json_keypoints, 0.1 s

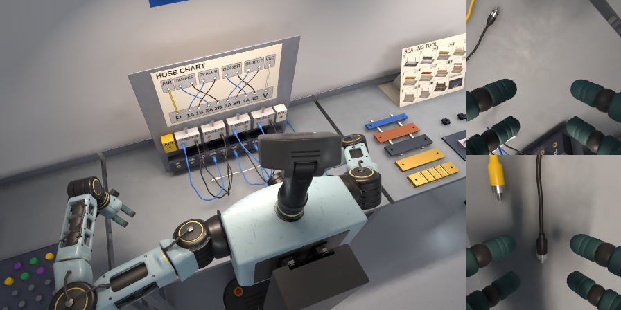R 230 -74 52, 0 1 -100, 100 0 0, 40, tips 19 -28 113, 19 28 113, -19 28 113, -19 -28 112. L 331 462 221, 9 -12 -99, 76 65 -1, 40, tips 19 28 113, 19 -28 113, -19 -28 112, -19 28 112. Base. Camera -204 205 1115, 58 -16 -80, -32 -95 -4
{"right": {"points": [229.4, -75.7, 172.4, 199.4, -73.9, 52.4, 259.7, -74.0, 52.4], "thumb": [18.7, -28.4, 112.6], "index": [18.6, 28.1, 112.6], "middle": [-18.6, 28.1, 112.6], "ring": [-18.6, -28.0, 112.2]}, "left": {"points": [319.8, 475.7, 339.6, 353.6, 481.0, 220.7, 307.6, 442.2, 221.1], "thumb": [18.6, 28.2, 112.8], "index": [18.6, -28.1, 112.7], "middle": [-18.6, -27.9, 112.2], "ring": [-18.6, 28.1, 112.3]}, "base": [0.0, 0.0, 0.000]}

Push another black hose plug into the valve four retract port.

{"right": {"points": [229.7, -75.2, 168.8, 200.3, -73.5, 48.8, 259.3, -73.5, 48.8], "thumb": [18.7, -27.0, 111.1], "index": [18.6, 26.7, 111.2], "middle": [-18.6, 26.7, 111.2], "ring": [-18.6, -26.9, 110.8]}, "left": {"points": [319.8, 475.6, 339.6, 353.8, 481.0, 220.8, 307.6, 441.9, 221.2], "thumb": [18.6, 28.0, 112.0], "index": [18.6, -28.1, 112.1], "middle": [-18.6, -28.2, 112.3], "ring": [-18.6, 28.4, 112.4]}, "base": [0.1, 0.0, 0.000]}
